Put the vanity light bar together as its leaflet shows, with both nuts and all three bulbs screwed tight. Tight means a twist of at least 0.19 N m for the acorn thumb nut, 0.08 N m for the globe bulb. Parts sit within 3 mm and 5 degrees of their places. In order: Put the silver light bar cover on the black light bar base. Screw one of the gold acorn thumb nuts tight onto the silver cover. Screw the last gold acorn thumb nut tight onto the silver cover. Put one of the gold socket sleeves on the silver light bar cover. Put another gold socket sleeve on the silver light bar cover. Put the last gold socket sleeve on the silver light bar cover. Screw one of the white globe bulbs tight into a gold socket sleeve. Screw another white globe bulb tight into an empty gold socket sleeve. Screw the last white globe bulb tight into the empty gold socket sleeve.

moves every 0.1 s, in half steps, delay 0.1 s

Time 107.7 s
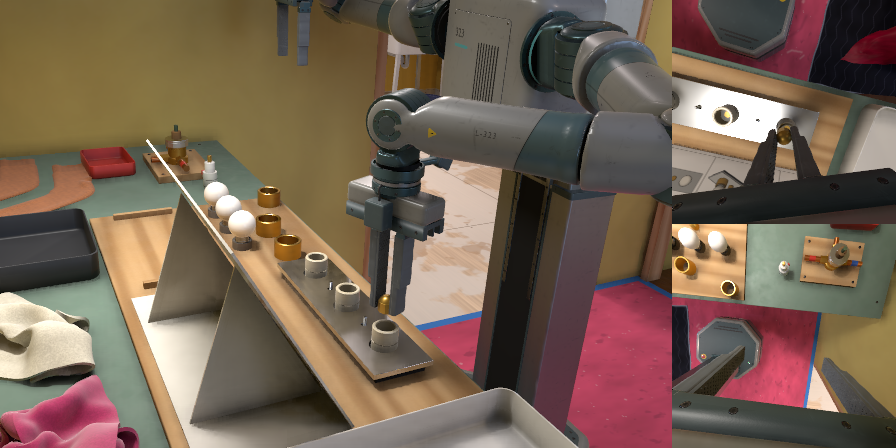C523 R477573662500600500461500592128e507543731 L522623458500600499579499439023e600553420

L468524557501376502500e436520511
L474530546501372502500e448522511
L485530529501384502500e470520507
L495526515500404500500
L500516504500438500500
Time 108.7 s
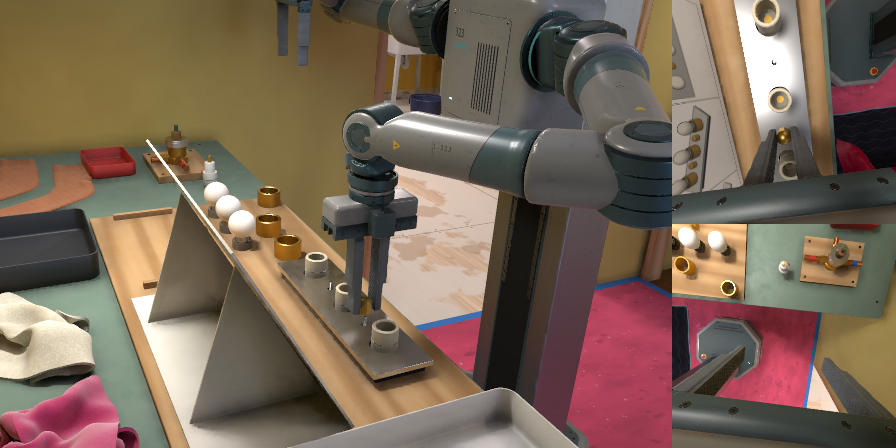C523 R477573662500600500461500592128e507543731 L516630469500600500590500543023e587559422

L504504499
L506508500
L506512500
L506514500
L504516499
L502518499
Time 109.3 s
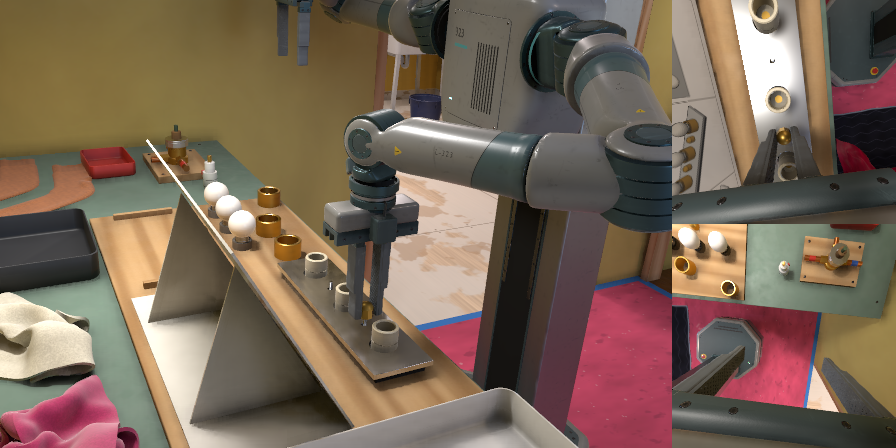C523 R477573662500600500461500592128e507543731 L516633468500600500590500543023e588560422

L503518501
L501516502
hold
hold
hold
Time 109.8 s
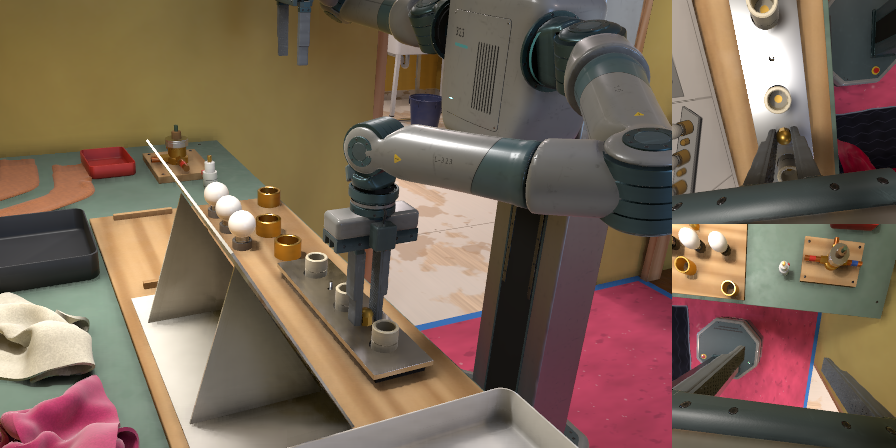C523 R477573662500600500461500592128e507543731 L517635468500600500590500543023e588561422

hold
L503510501500546500500
L503510501500592500500
L504510500500628500500e499492498
L504510500502638499500
L504510500502642499490
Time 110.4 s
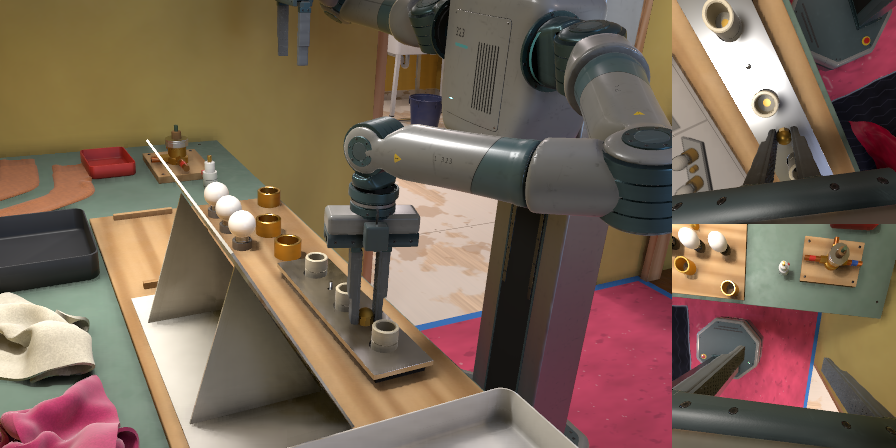C523 R477573662500600500461500592128e507543731 L517635468500600499600500503023e588560422

L504508500500642500500
L504508500500642500500
L504508499500642500500e496494501
L504508499499644498500e496490500
L504508499499644498500e494490500
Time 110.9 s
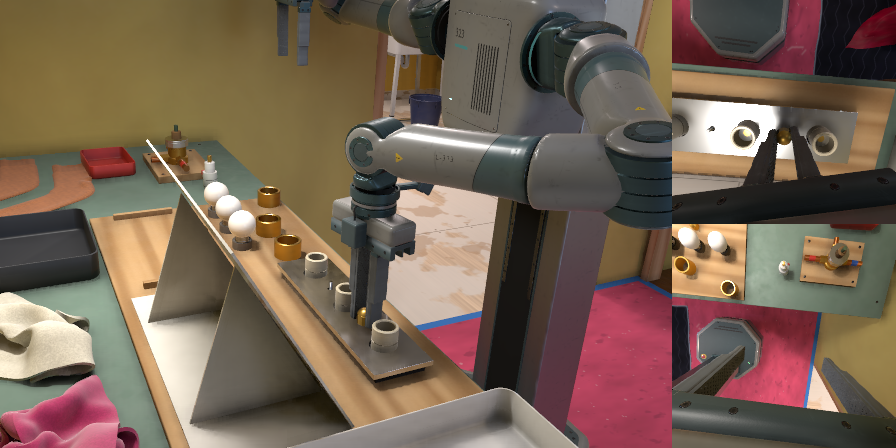C523 R477573662500600500461500592128e507543731 L517635468500600500554500416023e588559422

L504508499499644498500e494494500
L504508499500642500500e496496501
L504508499500642500500e497492499
L502508499500642500500
L502508499499642498500
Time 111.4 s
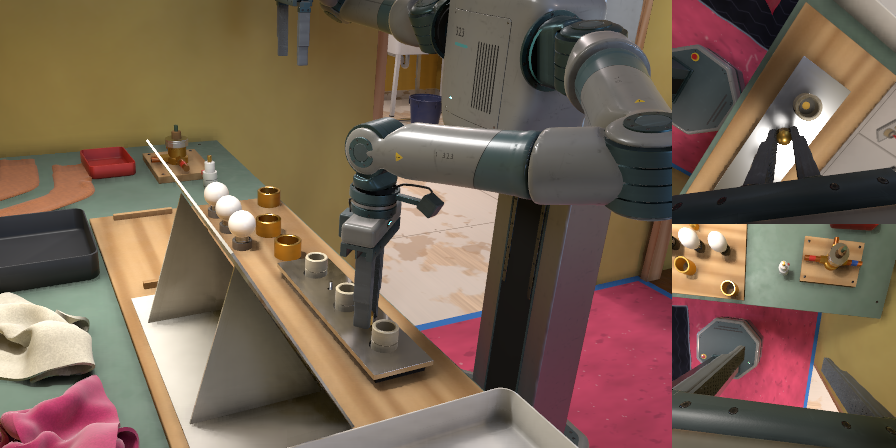C523 R477573662500600500461500592128e507543731 L517635468500600500454500411023e588556422

L502508499499642498500
L500508500500642500500
L500508500500644500500e496490500
L500508500500644500500
L500508500500642500500
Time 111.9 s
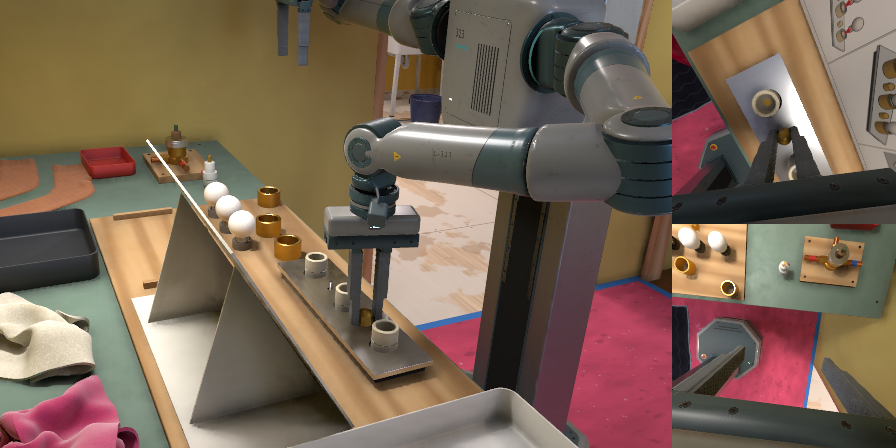C523 R477573662500600500461500592128e507544731 L517635468500600500400500495023e587555422

L502508499500642500500
L503508501500642500500
L503508501500642500500e496492500
Re495504498 L503508501500642500500
L503508501500644500500
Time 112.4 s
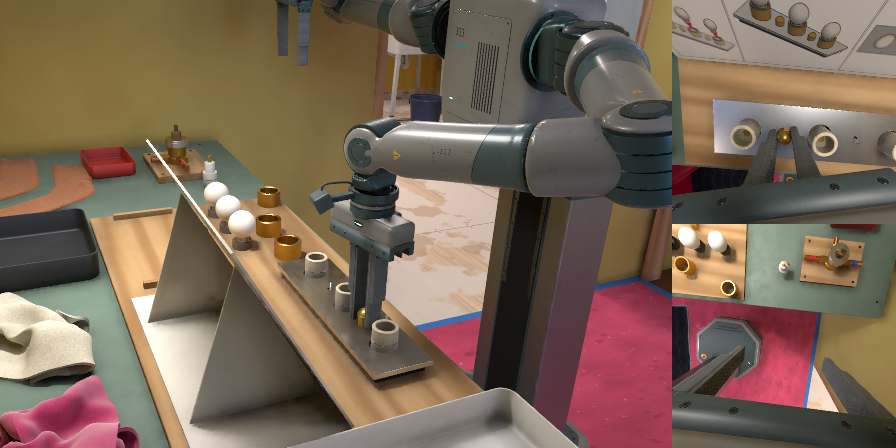C523 R477573662500600500461500592128e507543731 L516635468500600500446500584023e586553422

L503508501500636500500
L502508499500596500500
L502506499500552500500
hold
hold
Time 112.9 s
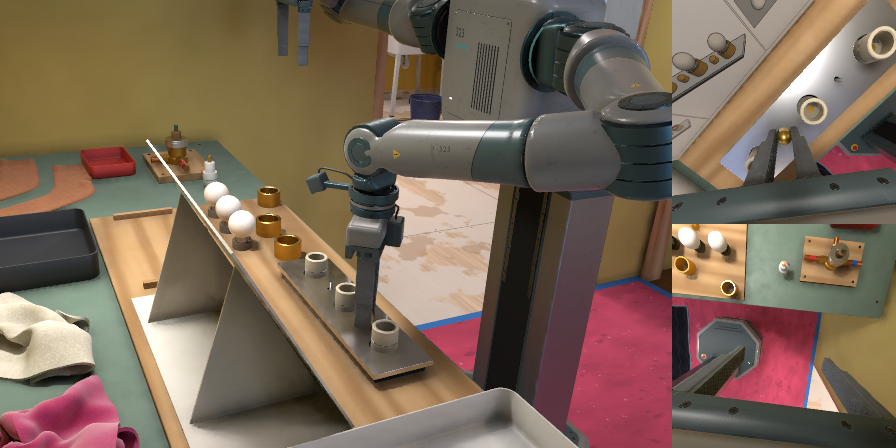C523 R477573662500600500461500592128e507543731 L516635468500600500525500597023e586551422

hold
hold
L502508499500500500514
L502508499500500500511
hold
hold
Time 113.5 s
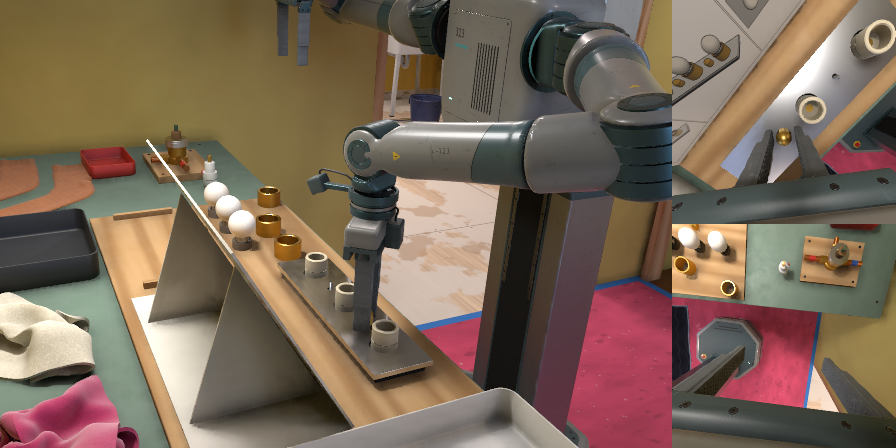C523 R477573662500600500461500592128e507543731 L516636468500600500527500596034e586551422

L503494501500492500500
L503492501500476500500
L502492499500446500500
L502496499500410500500
L502498499500382500500
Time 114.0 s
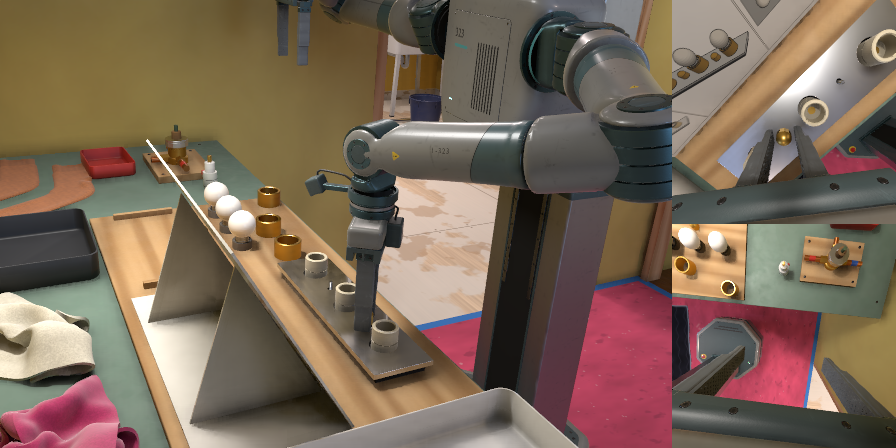C523 R477573662500600500461500592128e507543731 L516636468500600500515500599034e586551422

L502498499500368500500e500504500
L502498499500364500500
L502498499500364500500
L503498501500364500500
L503500501500362500500
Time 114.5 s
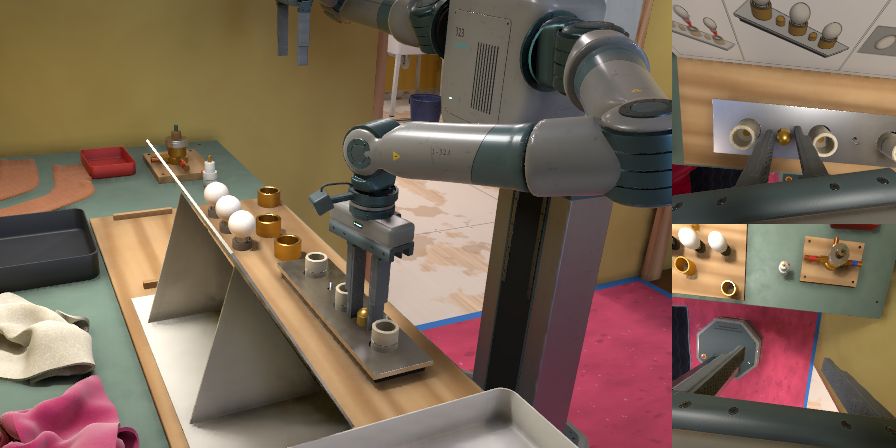C523 R477573662500600500461500592128e507543731 L516635468500600500429500571034e586553422

L503500501498362501500e496506501
L502500499500362500500
L503500501500364500500
L503500501500364500500
L502500499500364500500e496506501
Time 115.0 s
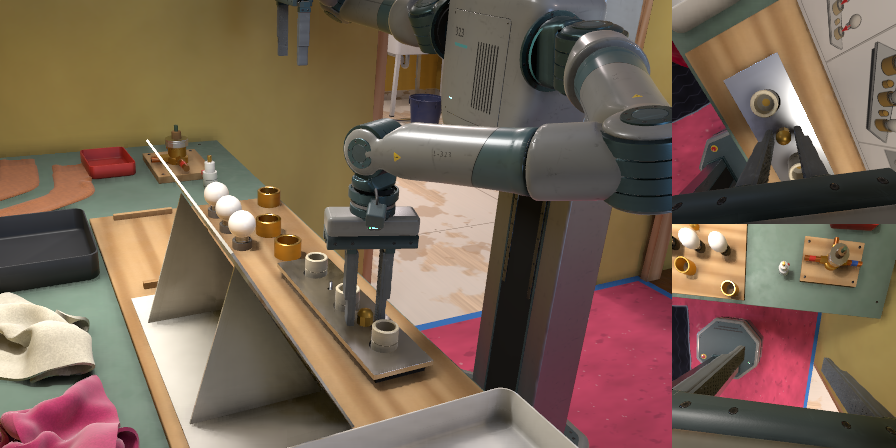C523 R477573662500600500461500592128e507543732 L517636468500600500403500477034e587555422

L502498499500364500500
L502498499500362500500
L503498501500362500500
L501498502500362500500
L503500501500364500500e498506501
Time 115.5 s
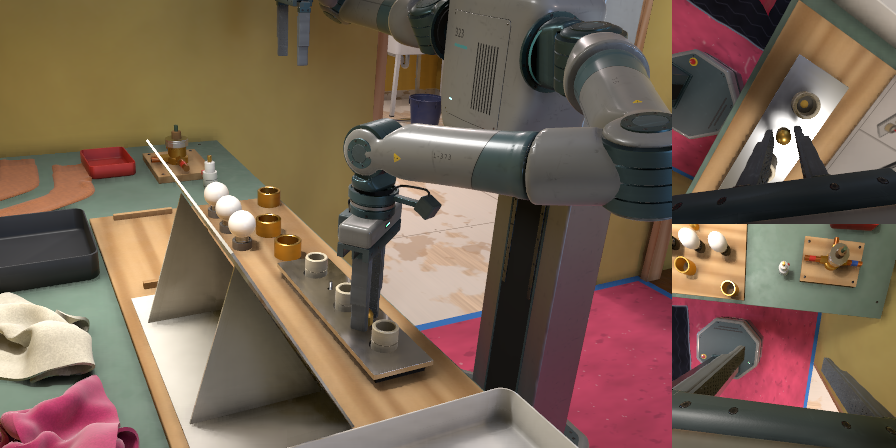C523 R477573662500600500461500592128e507543731 L517636468500600500468500405034e587557422

L502498499500364500500
L502500499500364500500
L502500499500364500500
L503500501500364500500e500506500
L503498501501362502500
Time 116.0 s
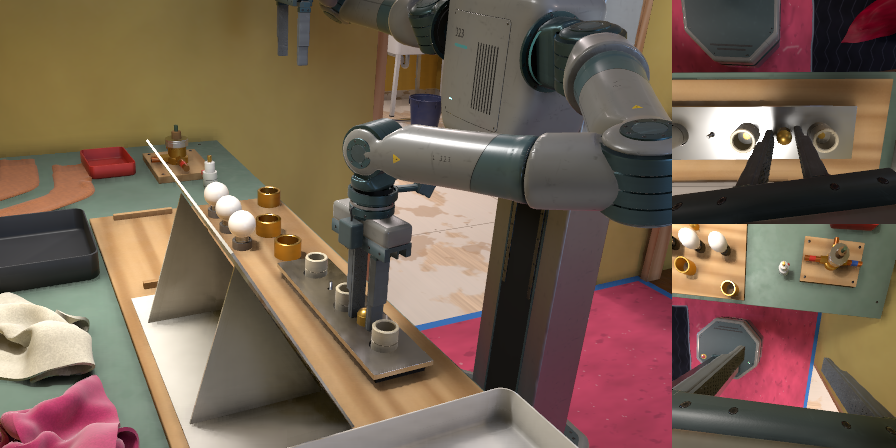C523 R477573662500600500461500592128e507543731 L517636468500600500563499422034e587559422

L503498501501362502500
L502498499500362500500
L502498499500364500500
L502498499500388500500e498504501
L503498501500430500500
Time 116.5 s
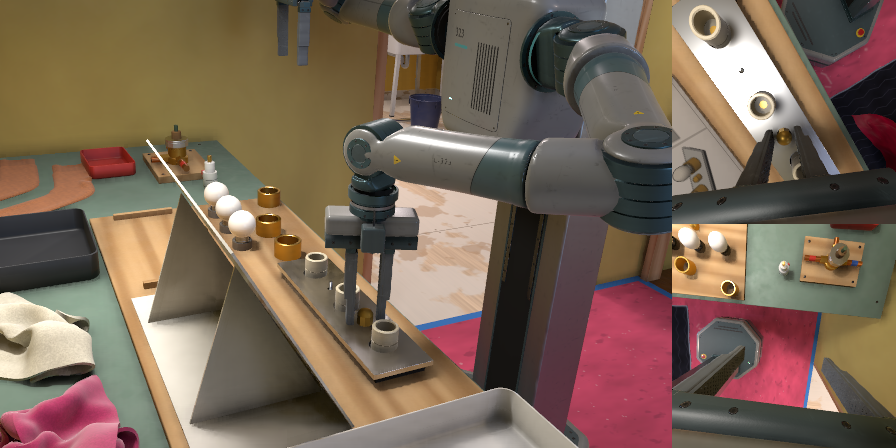C523 R477573662500600500461500592128e507543731 L517636468500600500599500513034e588560422

hold
hold
L502498499500500500482
hold
hold
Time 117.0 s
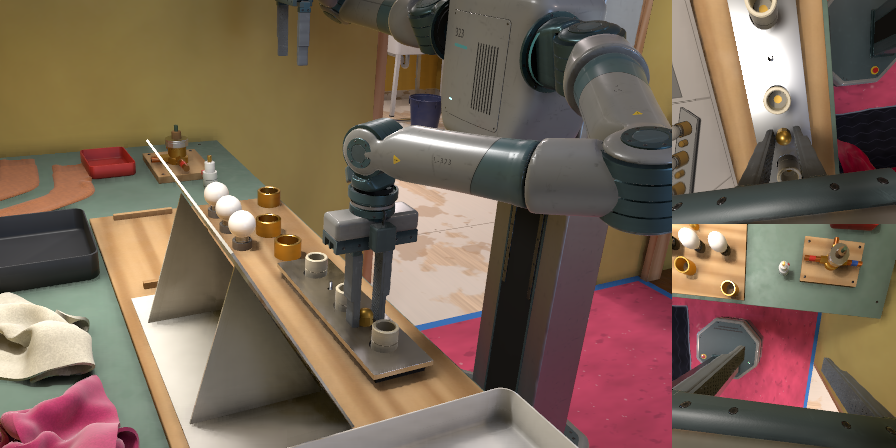C523 R477573662500600500461500592128e507543731 L517635468500600500591500542023e587560422

hold
L502500499501524502500
L502500499501568502490
L502500499500610500500
L502500499500632500500
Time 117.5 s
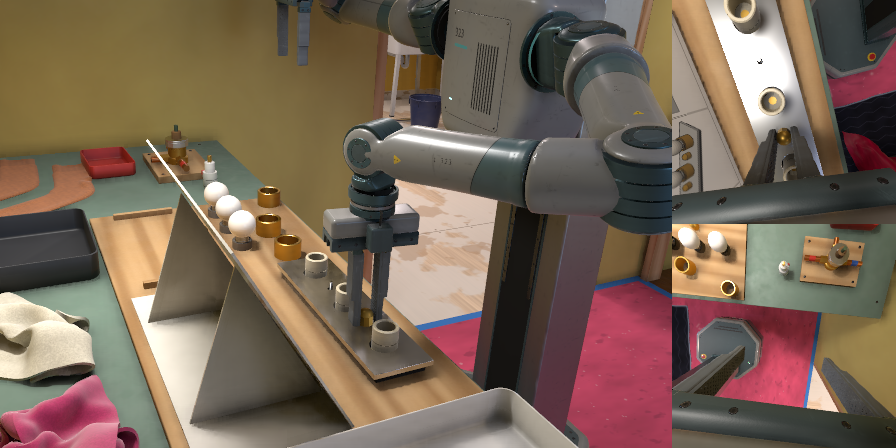C523 R477573662500600500461500592128e507543731 L517635468500600500598500521023e588560422

L500500500500640500500e494490500
L499500498501640502500
L499500498500640500500
L499500498500640500500
L498500501500642500500e495486498
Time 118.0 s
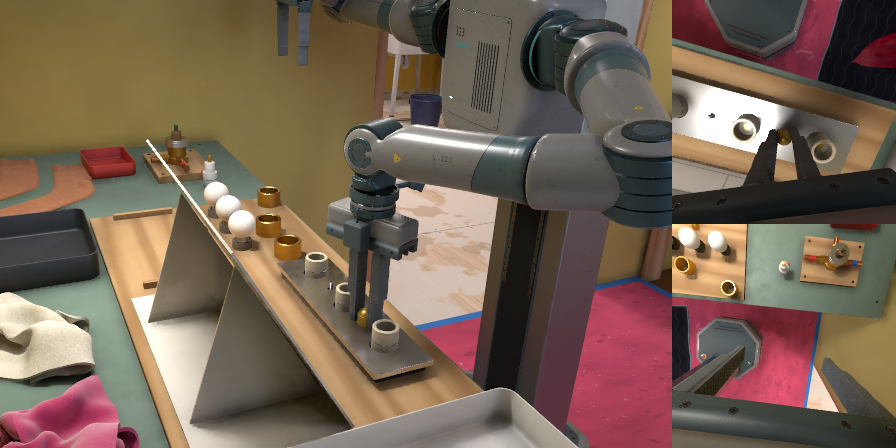C523 R477573662500600500461500592128e507543732 L517636468500600500569500427023e587559422

L498500501500642500500
L498500501500642500500
L498498501500642500500
L498498501500642500500
L499498503500640500500
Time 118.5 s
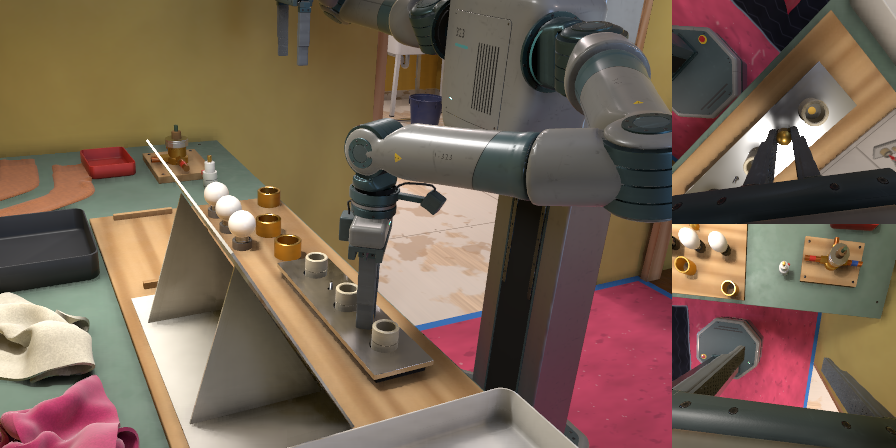C523 R477573662500600500461500592128e507543731 L517636468500600500471500404023e587557422

L499498503500640500500e492488501
L499498503500640500500
L499498503500642500500
L499498503500642500500
L499498503499642498500
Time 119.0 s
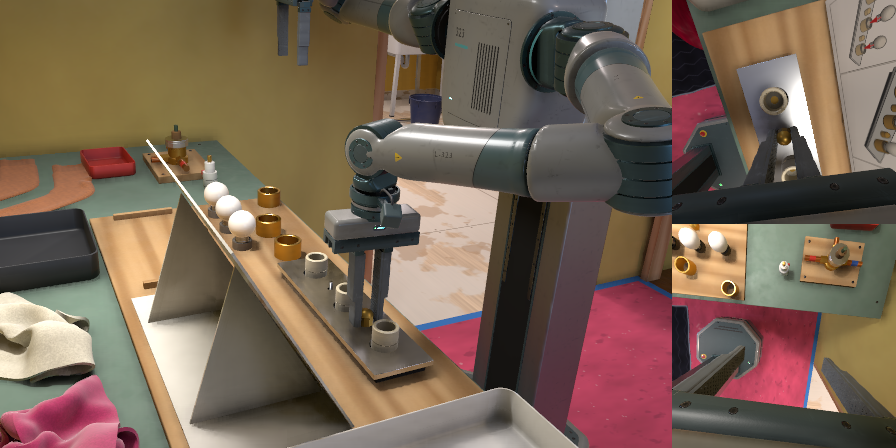C523 R477573662500600500461500592128e507543731 L517636468500600500403500476023e587555422

L499498503499642498500e488492502
Re497502497 L499498503500642500500
L499498503500642500500e490488502
L499498503500640500500
L498498501500640500500
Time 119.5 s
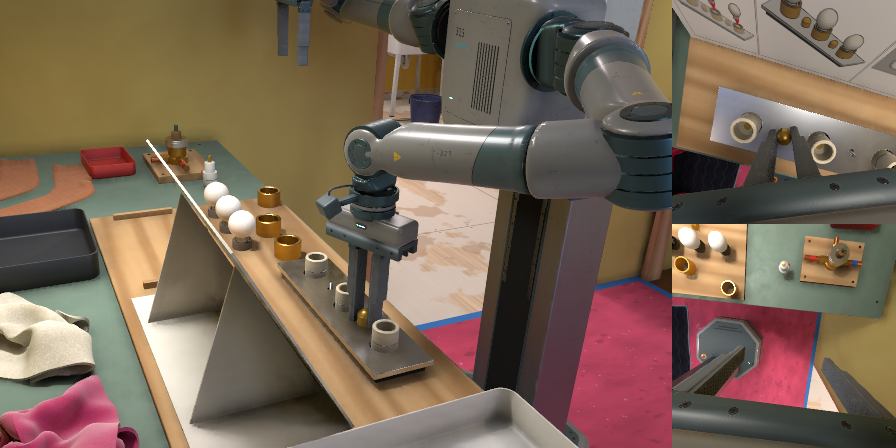C523 R477573662500600500461500592128e507543731 L516636468500600500431500572023e586553422

L500498500500640500500
L500498500500642500500e494488500
L500496500500616500500
L502496499500572500500
hold
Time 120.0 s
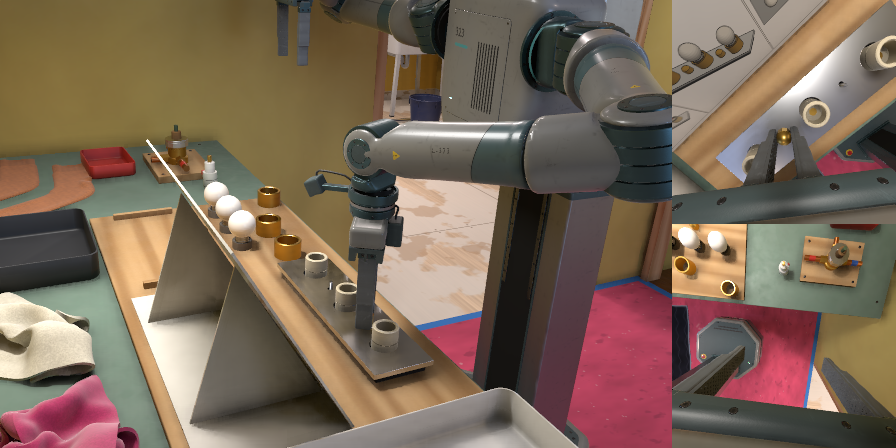C523 R477573662500600500461500592128e507543731 L516636468500600500520500598023e586551422

hold
hold
hold
L500496500500500500514
L502496499500500500511
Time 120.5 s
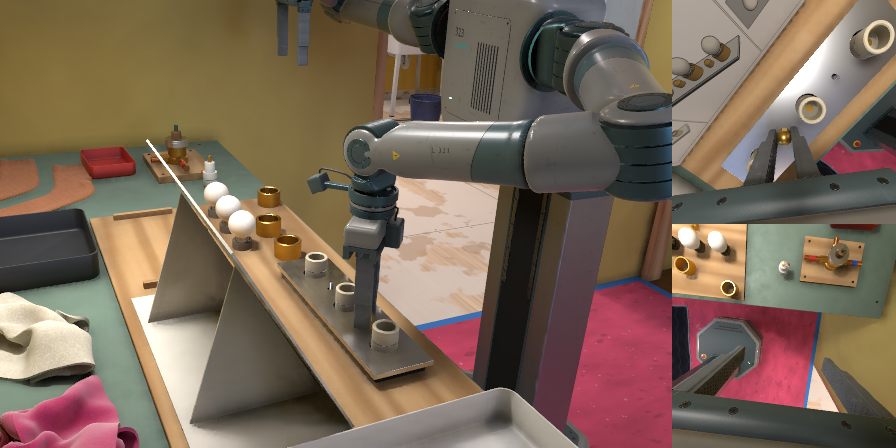C523 R477573662500600500461500592128e507543732 L516636468500600500528500596025e586551422

hold
hold
L502500499500498500500
L502500499500484500500
L504500499500464500500
L504500500500428500500
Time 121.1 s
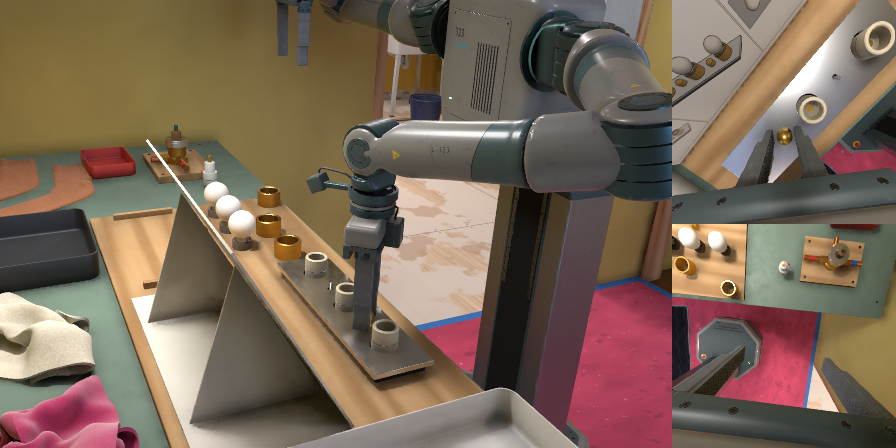C523 R477573662500600500461500592128e507543731 L516635468500600500525500597034e586551422

L504500500500396500500
L504500499500374500500
L504498499500366500500e500502500
L502498499498362501500
L503498501498362501500
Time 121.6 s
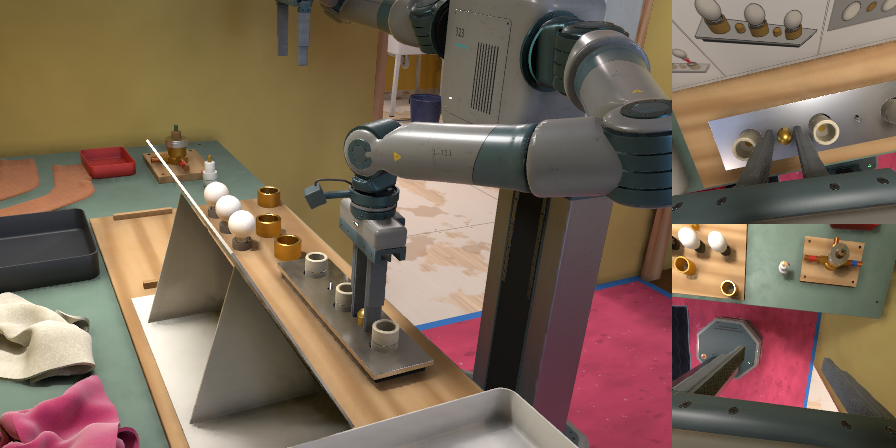C523 R477573662500600500461500592128e507543731 L517636468500600500455500589034e587553422

L501498502500362500500
L503498501500364500500
L503500501500364500500e498506501
L503500501500364500500
L503498501500362500500
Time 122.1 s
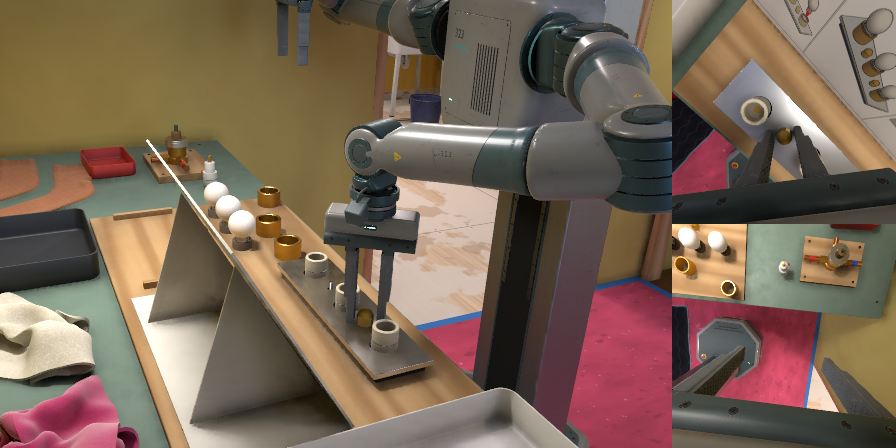C523 R477573662500600500461500592128e507544731 L517636468500600500400500508034e587554422

L503498501500362500500
L502498499500362500500
L502500499500364500500e498504501
L502498499500364500500
L503498501500364500500
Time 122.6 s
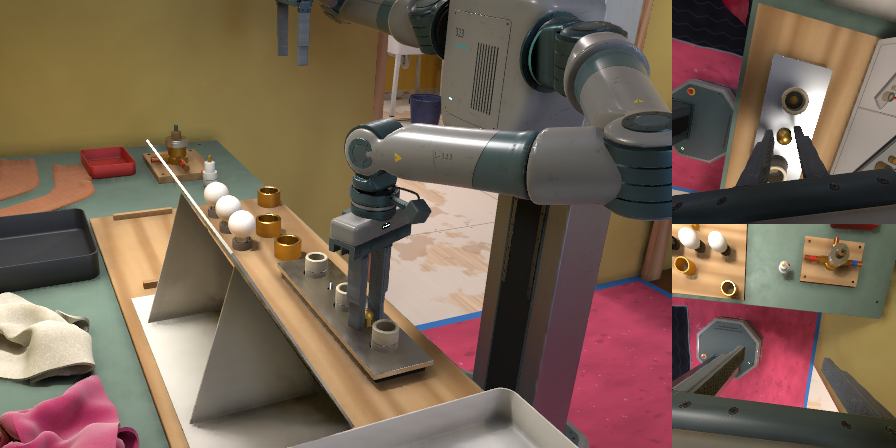C523 R477573662500600500461500592128e507543731 L517636468500600500441500420034e587556422

L503498501500362500500
L502500499500362500500
L502498499500364500500e498504501
L502500499500364500500
L500500500500364500500
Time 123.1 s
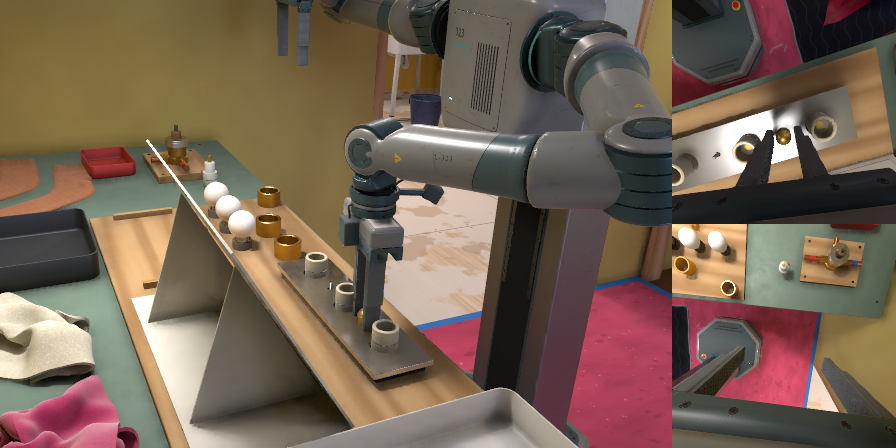C523 R477573662500600500461500592128e507543731 L517636468500600500537500407034e588558422

L500500500500362500500
L500500500500362500500
L502498499501362502500e501506502
L504500499500364500500
L504498499498370501500
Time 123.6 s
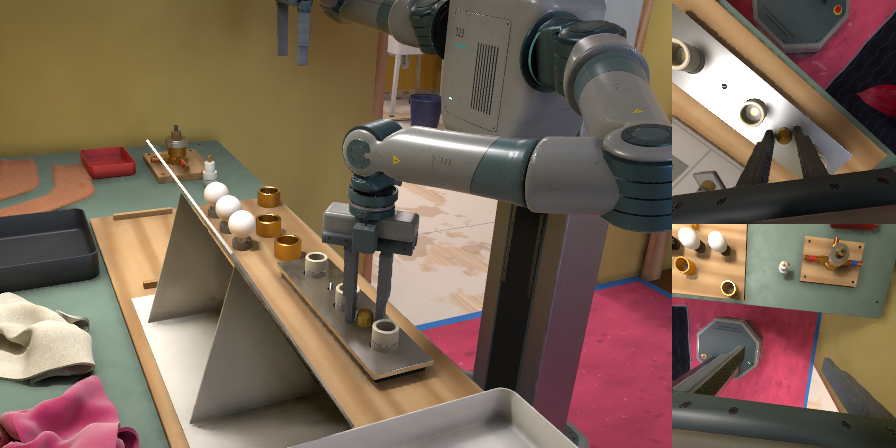C523 R477573662500600500461500592128e507543731 L517636468500600500598500482034e588560422

L502500499500408500500
hold
L502498499501484502500
L502498499500496500482
hold
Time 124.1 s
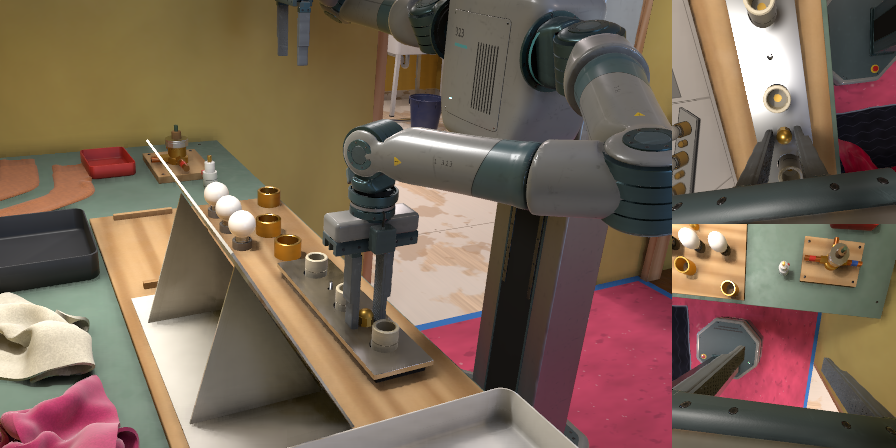C523 R477573662500600500461500592128e507543731 L517636468500600500591500542034e588561422

hold
hold
L501498502500508500500
L501498502500548500500
L501498502500592500490e494492500
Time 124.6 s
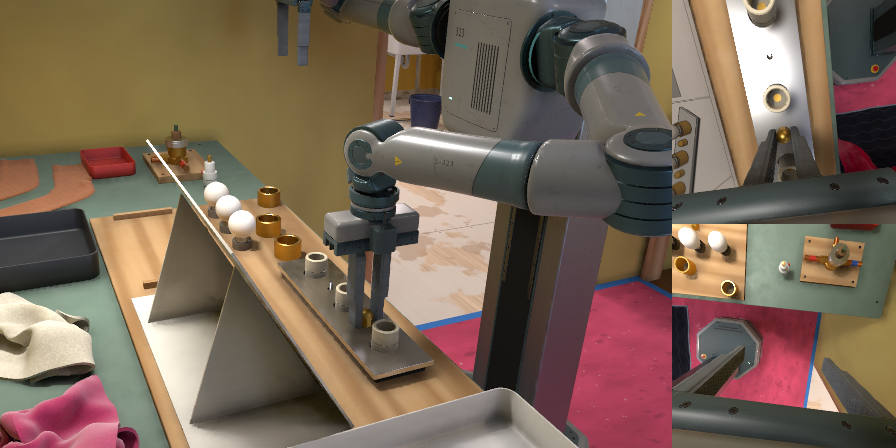C523 R477573662500600500461500592128e507543731 L517636468500600500592500540023e588561422

L501498502500624500500
L501498502500636500500
L503498501500640500500
L503496501500642500500e496490500
L503496501500642500500
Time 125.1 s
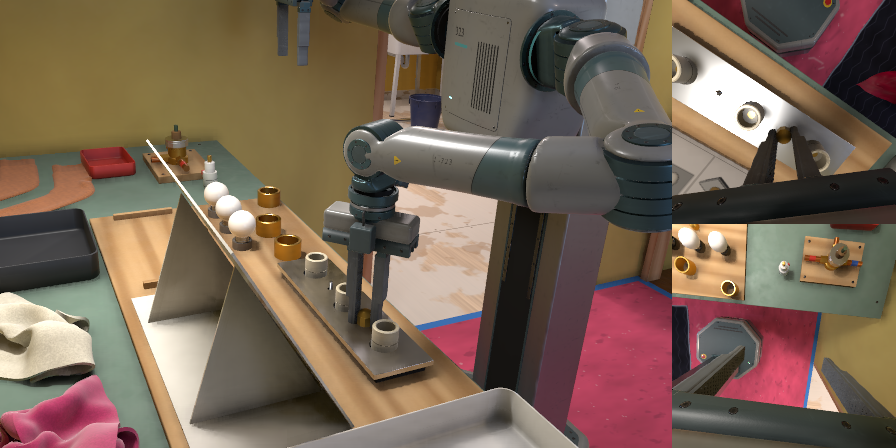C523 R477573662500600500461500592128e507543732 L516636468500600500588500452023e588559422

L504496500500642500500
L504496500500640500500e496488500
L504496500500640500500
L506496500500642500500
L506496500500642500500
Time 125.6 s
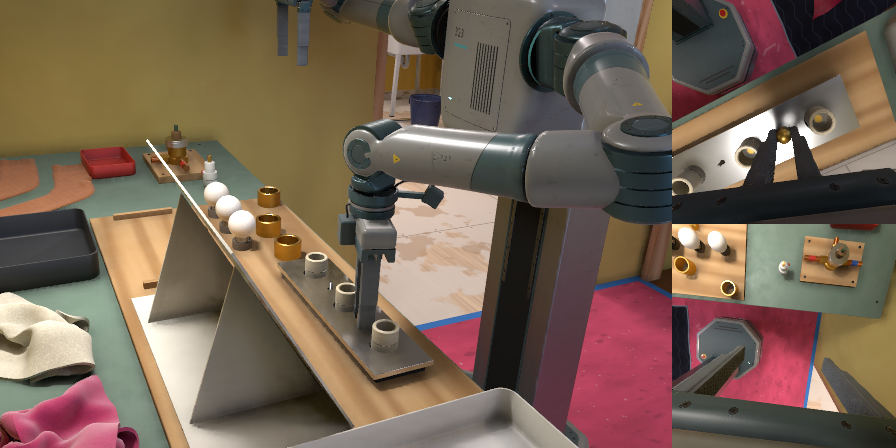C523 R477573662500600500461500592128e507543732 L516636468500600500502500400023e587557422

L506496500500642500500e497486499
L506496498499640498500
L506496498499640498500
L506498498500640500500
L505496496498642501500
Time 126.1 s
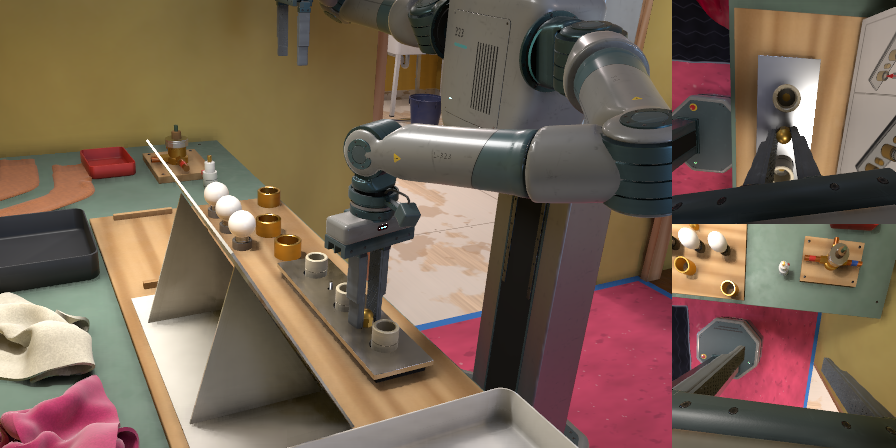C523 R477573662500600500461500592128e507543732 L517636468500600500415500448023e587555422

L505496496498642501500e497486499
L505496496498640501500
L503496497498640501500
L503496497498640501500
L501496497498642501500
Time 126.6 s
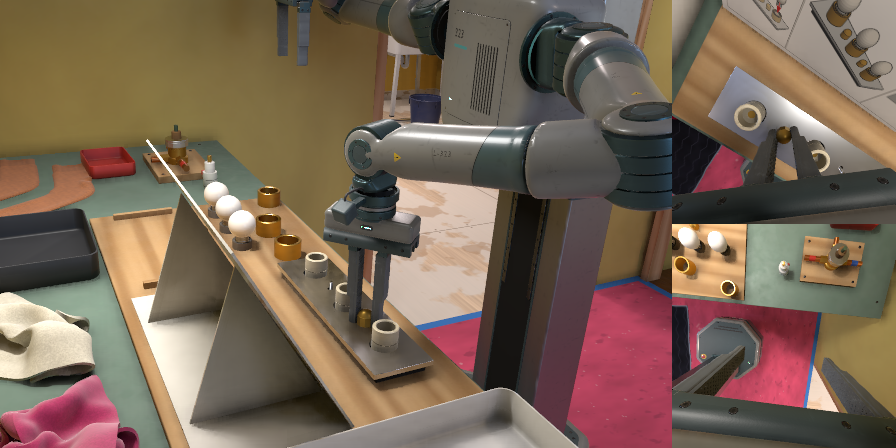C523 R477573662500600500461500592128e507543731 L517636468500600500412500547023e587553422

L501496497500642500500e496488500
L501496497500642500500
L501496497500640500500
L499494498500632500500
L499494498500594500500
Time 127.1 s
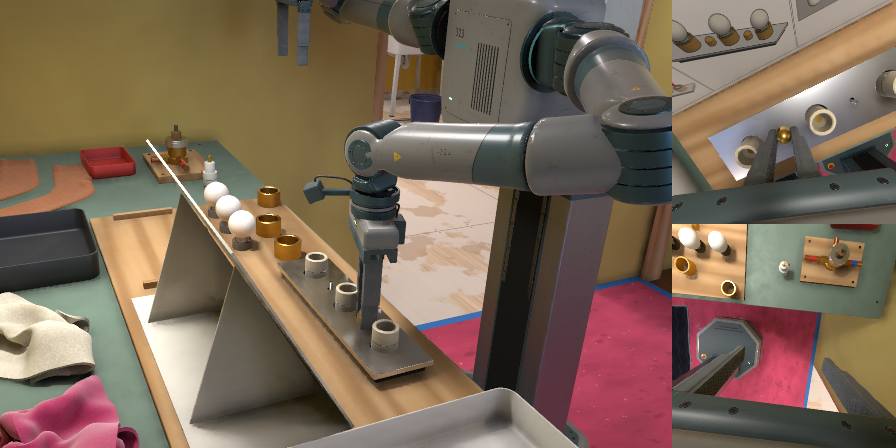C523 R477573662500600500461500592128e507543731 L517636468500600500497500600023e586552422

L499494498501550502500
L500494500501518502500
hold
hold
hold
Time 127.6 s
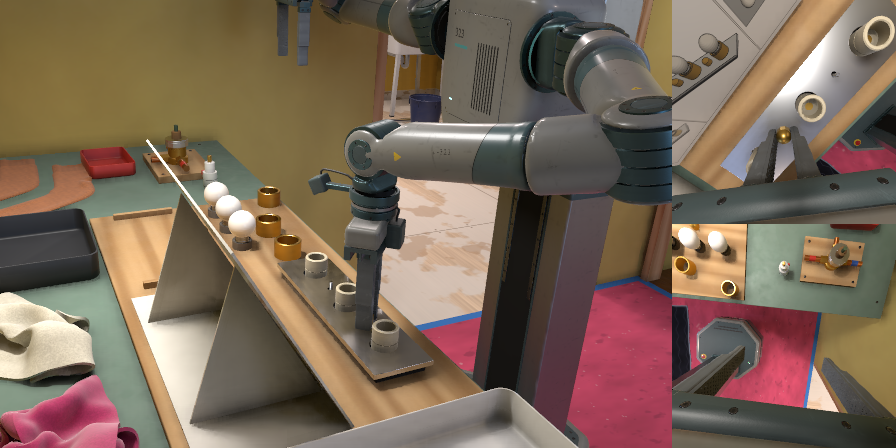C523 R477573662500600500461500592128e507543731 L517636468500600500529500596023e586552422

L500494500500498500514
L500494500500498500511
hold
hold
L502500499500478500500
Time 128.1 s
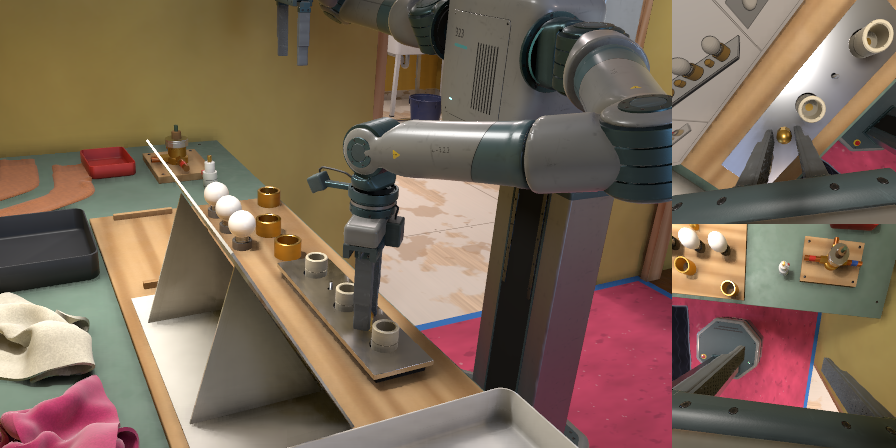C523 R477573662500600500461500592128e507543731 L517635468500600500528500596034e586551422

L502500499500436500500e496502501
L502500499500398500500
L502500499498376501500
L504500499498370501500e502504499
L502500499499370503500
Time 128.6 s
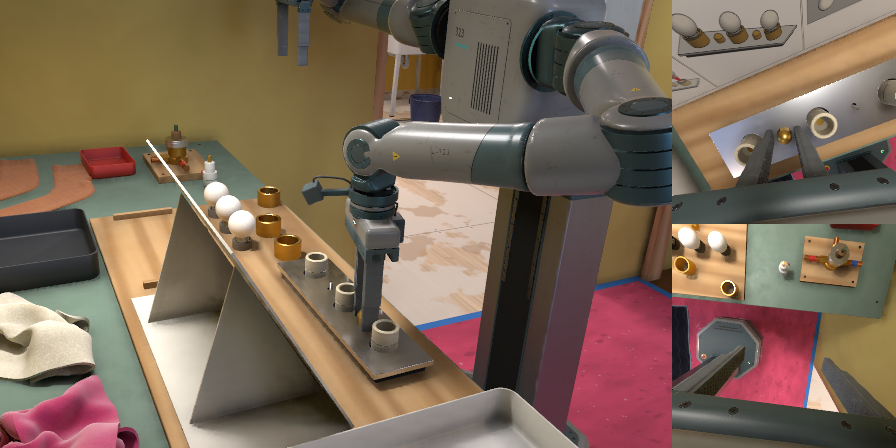C523 R477573662500600500461500592128e507543731 L517636468501600500471500596034e586552422

L502498499501370502500
L503498501500370500500
L503498501500368500500e496506501
L501498502500368500500
L500498500500368500500
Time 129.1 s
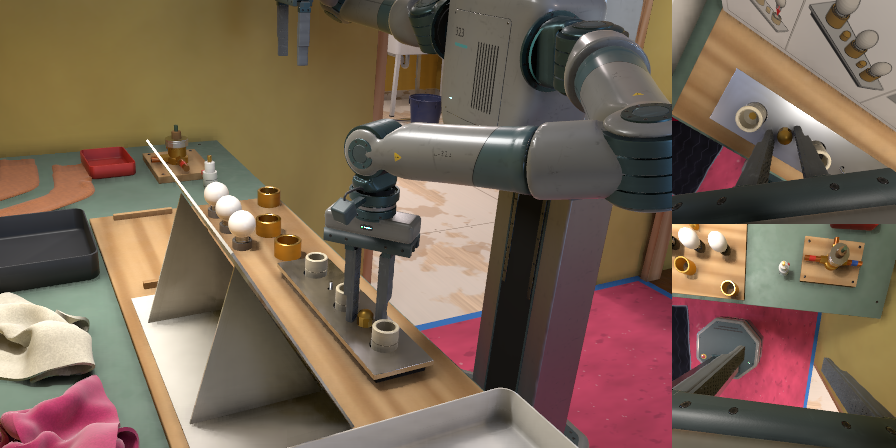C523 R477573662500600500461500592128e507543732 L517636468500600500405500530034e587554422

L502498499500370500500
L502500499500370500500e498506501
L502500499500370500500
L500500500500368500500
L501500502500368500500
